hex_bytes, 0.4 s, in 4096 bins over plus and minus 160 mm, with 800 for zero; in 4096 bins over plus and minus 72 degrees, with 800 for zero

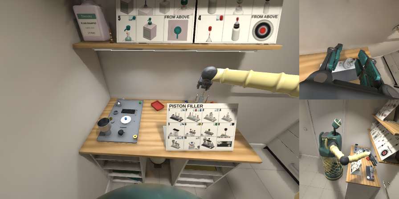R 428 402 700, 33 71 63, 89 0 -46, 48. Base. Camera 641, 0 61 79, 100 0 0

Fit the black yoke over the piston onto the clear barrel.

53F3C470895879F69086F800800800
